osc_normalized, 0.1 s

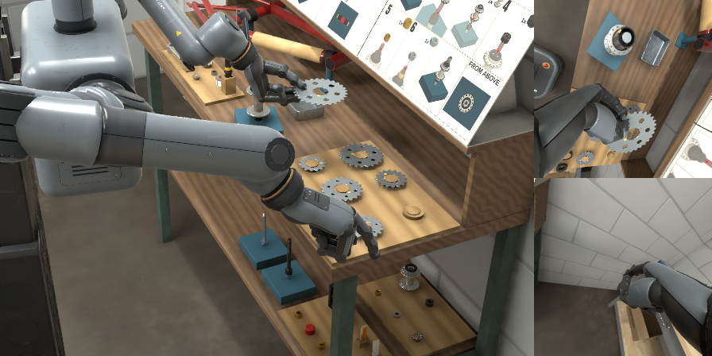R 378 -389 263, 9 -3 -100, 94 -34 9, 0, tips 35 77 95, 30 110 121, 6 40 65, -13 38 60. L 511 294 179, 94 -27 -21, 15 -23 96, 0, tips 18 -45 120, 24 -57 123, 6 -55 123, -14 -43 56. Base. Camera 53 -1368 1094, 19 81 -56, 97 -22 0

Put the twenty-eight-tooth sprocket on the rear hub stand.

[0.000, 0.000, 0.000, 0.000, 0.000, 0.000, 1.00, 0.000, 0.000, 0.000, 0.000, 0.000, 0.000, 0.000, 0.000, 0.000, 0.000, 0.000, 0.000, -0.021, 0.053, 0.008, 0.002, -0.002, -0.030, 1.00, 0.000, 0.000, 0.000, 0.000, 0.000, 0.000, 0.000, 0.000, 0.000, 0.000, 0.000, 0.000, 0.000, 0.000, 0.000]
